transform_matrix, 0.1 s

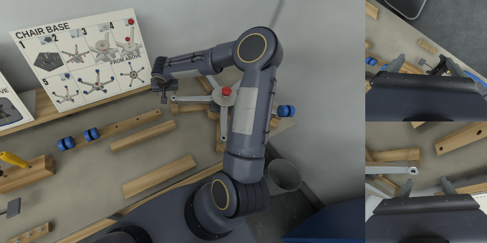R 585 -203 931, 39 -14 -91, 32 95 0, 72. L 228 424 1083, 0 0 -100, -48 88 0, 110. Base. Camera 37 -30 1508, 51 -24 -82, -43 -90 0
right matrix: -0.863 0.320 0.392 0.585 0.289 0.948 -0.136 -0.203 -0.415 -0.004 -0.910 0.931; gripper: 0.072
left matrix: -0.876 -0.482 0.004 0.228 -0.482 0.876 0.001 0.424 -0.004 -0.001 -1.000 1.083; gripper: 0.110
base: 0.000 0.000 0.000

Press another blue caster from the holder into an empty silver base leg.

right matrix: -0.876 0.261 0.405 0.570 0.234 0.965 -0.116 -0.133 -0.422 -0.006 -0.907 0.930
left matrix: -0.876 -0.482 0.004 0.228 -0.482 0.876 0.000 0.424 -0.003 -0.002 -1.000 1.083
